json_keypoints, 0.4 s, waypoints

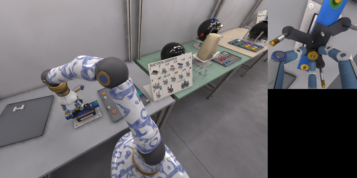R 480 253 121, 0 0 -100, -99 14 0, 31, tips 0 -23 147, 21 12 147, -20 12 147. Base. Head -30 47. Camera 9 111 657, 59 -34 -73, -50 -87 0
{"arm": {"points": [479.6, 253.4, 240.6, 505.0, 249.4, 120.6, 454.3, 256.6, 120.6], "thumb": [0.0, -23.5, 146.9], "index": [20.8, 11.7, 147.2], "middle": [-20.2, 11.6, 147.0]}, "base": [0.0, 0.0, 0.000], "head": [-0.524, 0.819]}

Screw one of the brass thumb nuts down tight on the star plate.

{"arm": {"points": [479.7, 253.8, 240.3, 498.4, 250.6, 120.4, 461.2, 256.1, 120.3], "thumb": [0.0, -15.9, 146.4], "index": [13.6, 8.0, 146.8], "middle": [-14.1, 7.9, 146.5]}}
